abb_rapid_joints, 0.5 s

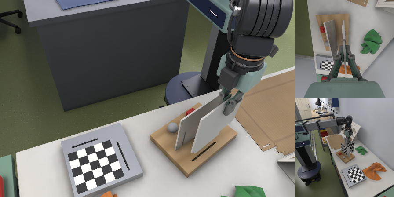R joints -56 100 134 168 0 -100 40, 468 623 181, 0 0 -100, -27 96 0, 3. Torso joints 583. Camera 799 894 615, -30 -61 -73, -91 41 3
MoveAbsJ [-56.1,100.3,134.1,167.9,0.0,-100.3,40.4], vmax, fine, tool0;
g_MoveTo 3.1;
Set_torso [583.0];

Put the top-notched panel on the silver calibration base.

MoveAbsJ [-53.0,107.4,151.3,184.1,0.1,-107.4,25.4], vmax, fine, tool0;
g_MoveTo 0.0;
